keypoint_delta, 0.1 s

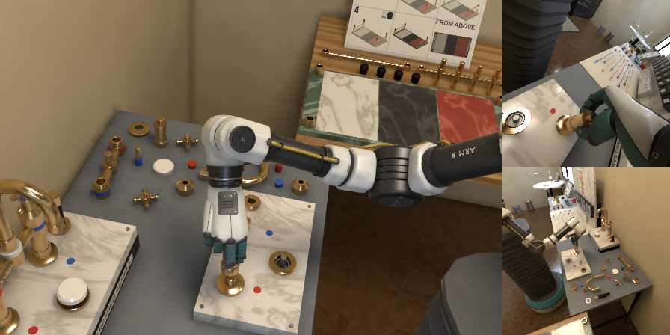R 32 804 619, 0 100 0, 11 0 -99, 22, tips 15 24 124, 23 60 125, 6 62 125, -10 43 56, -22 42 51. Base. Camera 938, 6 69 73, 100 -8 0

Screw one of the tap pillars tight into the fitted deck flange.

R501500499502501485499501514t501520494i498491497m500490496r500500499l500500500 B500500500
